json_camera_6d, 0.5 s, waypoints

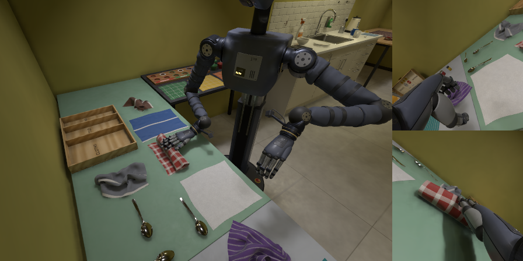R -102 116 1056, -42 84 33, -73 -10 -67, 28, tips 55 104 74, 27 141 99, 5 153 102, -18 144 98, -40 124 84. L 258 140 715, -11 87 49, 74 -26 63, 60, tips 15 -10 124, 21 -84 126, 4 -84 125, -12 -84 121, -27 -87 109. Base. Camera 732, 2 -79 -61
{"right": {"position": [-0.102, 0.116, 1.056], "rotation": [0.537, 0.527, -0.659, -0.733, -0.096, -0.673], "gripper": 0.028, "thumb": [0.055, 0.104, 0.074], "index": [0.027, 0.141, 0.099], "middle": [0.005, 0.153, 0.102], "ring": [-0.018, 0.144, 0.098], "little": [-0.040, 0.124, 0.084]}, "left": {"position": [0.258, 0.140, 0.715], "rotation": [-0.668, -0.429, 0.608, 0.736, -0.259, 0.626], "gripper": 0.060, "thumb": [0.015, -0.010, 0.124], "index": [0.021, -0.084, 0.126], "middle": [0.004, -0.084, 0.125], "ring": [-0.012, -0.084, 0.121], "little": [-0.027, -0.087, 0.109]}, "base": [0.000, 0.000, 0.000]}

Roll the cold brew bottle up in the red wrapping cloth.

{"right": {"position": [-0.132, 0.130, 1.043], "rotation": [0.537, 0.523, -0.662, -0.738, -0.089, -0.669], "gripper": 0.030, "thumb": [0.056, 0.104, 0.074], "index": [0.027, 0.143, 0.097], "middle": [0.004, 0.153, 0.102], "ring": [-0.018, 0.144, 0.097], "little": [-0.041, 0.126, 0.080]}, "left": {"position": [0.258, 0.141, 0.715], "rotation": [-0.668, -0.429, 0.608, 0.736, -0.259, 0.626], "gripper": 0.060, "thumb": [0.015, -0.009, 0.124], "index": [0.021, -0.084, 0.126], "middle": [0.004, -0.085, 0.125], "ring": [-0.012, -0.084, 0.121], "little": [-0.028, -0.087, 0.109]}, "base": [0.000, 0.000, 0.000]}
